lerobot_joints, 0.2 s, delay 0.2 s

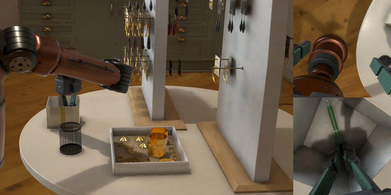R joints 42 59 -44 104 68 -91 1, 576 -354 26, -1 0 -100, 70 -71 0, 8. L joints 81 21 -49 119 90 -115 110, 427 -70 270, 0 0 -100, 0 -100 0, 138. Torso joints 357. Camera -1222 -460 749, 94 -11 -33, -11 -99 3
{"right_j1.pos": 41.9, "right_j2.pos": 59.3, "right_j3.pos": -43.6, "right_j4.pos": 104.1, "right_j5.pos": 67.8, "right_j6.pos": -90.6, "right_j7.pos": 0.6, "right_grip.pos": 6, "left_j1.pos": 81.2, "left_j2.pos": 21.4, "left_j3.pos": -49.3, "left_j4.pos": 119.2, "left_j5.pos": 90.0, "left_j6.pos": -115.1, "left_j7.pos": 110.2, "left_grip.pos": 100, "t1.pos": 356.7}

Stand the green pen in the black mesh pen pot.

{"right_j1.pos": 46.7, "right_j2.pos": 63.5, "right_j3.pos": -38.7, "right_j4.pos": 109.0, "right_j5.pos": 75.4, "right_j6.pos": -98.0, "right_j7.pos": 3.6, "right_grip.pos": 0, "left_j1.pos": 81.1, "left_j2.pos": 21.4, "left_j3.pos": -49.3, "left_j4.pos": 119.2, "left_j5.pos": 90.0, "left_j6.pos": -115.1, "left_j7.pos": 110.2, "left_grip.pos": 100, "t1.pos": 356.8}
